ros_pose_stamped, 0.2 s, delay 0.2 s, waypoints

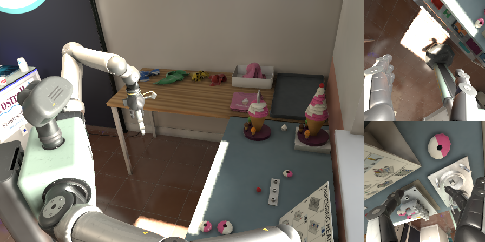R 572 -460 939, -5 16 -99, -88 -47 -3, 88, tips 0 -54 145, 23 101 131, 0 52 147, -23 102 129. L 347 320 1158, 0 0 -100, 0 -100 0, 126, tips 0 76 145, 23 -74 147, 0 -74 147, -23 -74 147. Base. Camera 279 -844 1902, 18 81 -55, 95 -28 -10
right_pose: {position: {x: 0.5722, y: -0.4596, z: 0.9389}, orientation: {x: -0.855, y: 0.512, z: 0.064, w: 0.054}}
right_gripper: {position: 0.0880}
right_thumb: {thumb_x: 0.0000, thumb_y: -0.0538, thumb_z: 0.1448}
right_index: {index_x: 0.0230, index_y: 0.1010, index_z: 0.1307}
right_middle: {middle_x: 0.0000, middle_y: 0.0518, middle_z: 0.1467}
right_ring: {ring_x: -0.0230, ring_y: 0.1017, ring_z: 0.1293}
left_pose: {position: {x: 0.3473, y: 0.3199, z: 1.1583}, orientation: {x: 1.000, y: -0.001, z: -0.002, w: 0.000}}
left_gripper: {position: 0.1261}
left_thumb: {thumb_x: 0.0000, thumb_y: 0.0757, thumb_z: 0.1449}
left_index: {index_x: 0.0230, index_y: -0.0741, index_z: 0.1465}
left_middle: {middle_x: 0.0000, middle_y: -0.0741, middle_z: 0.1465}
left_ring: {ring_x: -0.0230, ring_y: -0.0741, ring_z: 0.1465}
base: {forward: 0.0000, left: 0.0000, turn_left: 0.000}

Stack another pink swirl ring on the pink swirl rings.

right_pose: {position: {x: 0.5683, y: -0.4932, z: 0.9287}, orientation: {x: -0.913, y: 0.405, z: 0.045, w: 0.033}}
right_gripper: {position: 0.0878}
right_thumb: {thumb_x: 0.0000, thumb_y: -0.0537, thumb_z: 0.1443}
right_index: {index_x: 0.0230, index_y: 0.1027, index_z: 0.1293}
right_middle: {middle_x: 0.0000, middle_y: 0.0524, middle_z: 0.1466}
right_ring: {ring_x: -0.0230, ring_y: 0.1020, ring_z: 0.1293}
left_pose: {position: {x: 0.3466, y: 0.3196, z: 1.1584}, orientation: {x: 1.000, y: 0.000, z: 0.000, w: 0.000}}
base: {forward: -0.0001, left: -0.0001, turn_left: 0.000}
